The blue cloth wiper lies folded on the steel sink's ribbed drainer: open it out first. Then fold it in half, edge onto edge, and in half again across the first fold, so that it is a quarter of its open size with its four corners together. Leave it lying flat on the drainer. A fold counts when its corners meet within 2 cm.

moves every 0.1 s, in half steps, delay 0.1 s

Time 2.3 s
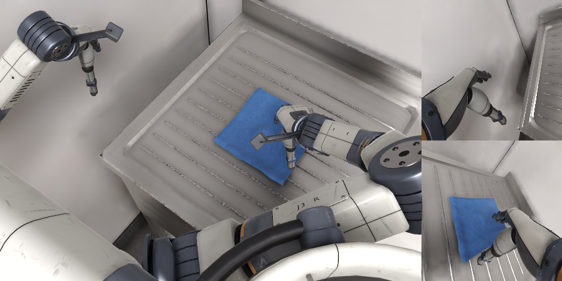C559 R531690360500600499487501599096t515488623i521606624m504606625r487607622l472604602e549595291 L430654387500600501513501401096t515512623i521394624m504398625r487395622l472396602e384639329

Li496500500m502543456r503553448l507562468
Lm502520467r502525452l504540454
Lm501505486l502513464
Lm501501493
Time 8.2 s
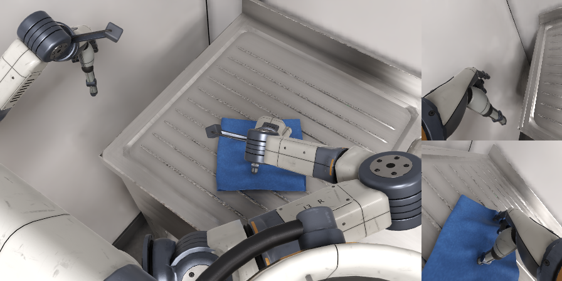C559 R518704363500600500538500592068t516488623i515598625m506543574r490540566l478539560e552619302 L430654387500600501513501401071t515512623i515395624m506457574r490460566l478461560e384639329

R494506480497538499500i500495501
R494506480497538499500
R494506480497538502500
R494506480497538502500
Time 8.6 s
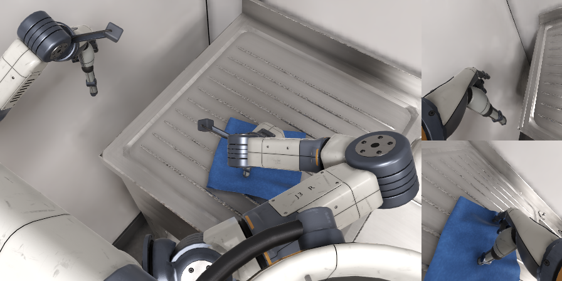C559 R517704359500600501560499580066t515488623i515596626m506543574r490540566l478539560e550618307 L430654387500600501513501401071t515512623i515395624m506457574r490460566l478461560e384639329

R492506478498536501500
R491506480498536501500
R492506481497536502500i500498500
R495506486497524502500
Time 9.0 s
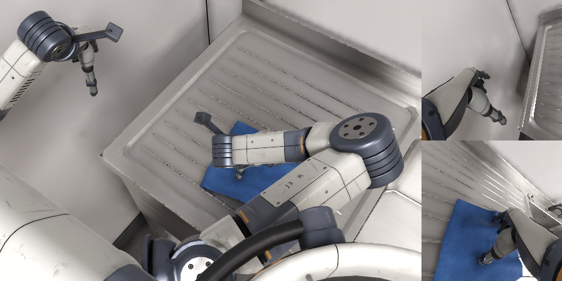C559 R516704355500600501579500561066t515488623i515595626m506543574r490540566l478539560e545616314 L430654387500600501513501401071t515512623i515395624m506457574r490460566l478461560e384639329

Ri501499500
R499506498498502501500
hold
hold
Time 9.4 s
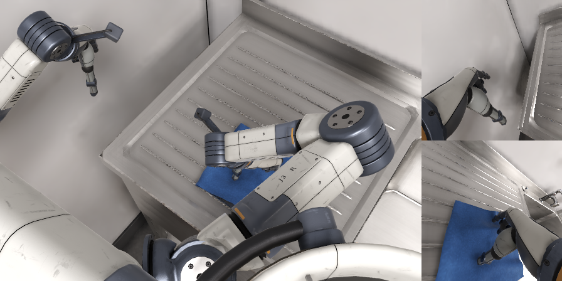C559 R515704353500600500585500552066t515488623i516596626m506543574r490540566l478539560e543615317 L430653387500600501513501401071t515512623i515395624m506457574r490460566l478461560e384639329

Re496492505
Ri500498500
hold
Ri499498501
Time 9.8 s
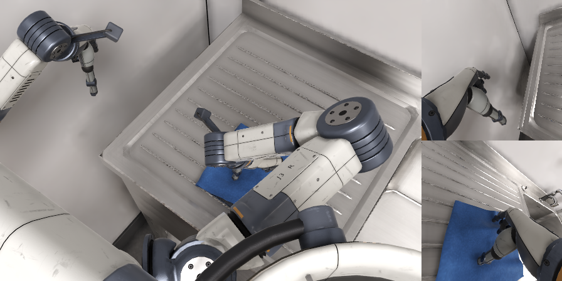C559 R516704353500600500585500552066t515488623i516595626m506543574r490540566l478539560e542614318 L430653387500600501513501401071t515512623i515395624m506457574r490460566l478461560e383639328

hold
Ri499497501
hold
Ri500499500
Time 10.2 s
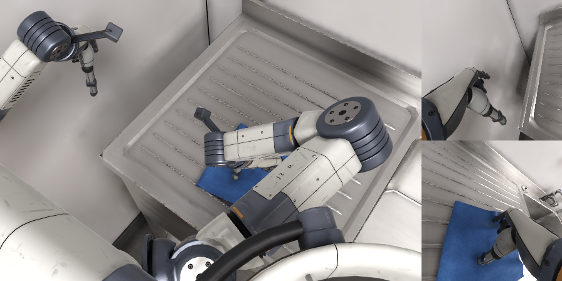C559 R516704353500600500585500552066t515488623i515595626m506543574r490540566l478539560e542614318 L430654387500600501513501401071t515512623i515395624m506457574r490460566l478461560e383639328

hold
Ri500500499
hold
Ri500501500
R500506500
Ri500499501
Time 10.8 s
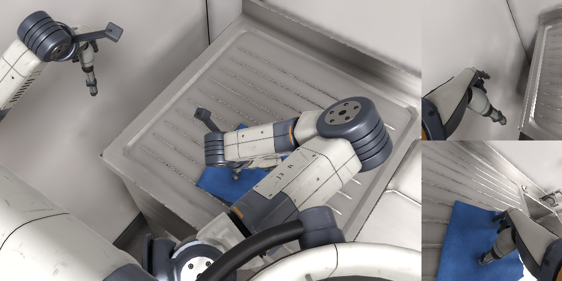C559 R515704353500600500585500552067t515488623i515596626m506543574r490540566l478539560e542614318 L430654387500600501513501401071t515512623i515395624m506457574r490460566l478461560e383639328

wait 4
Ri500500499
hold
Ri500501500
hold
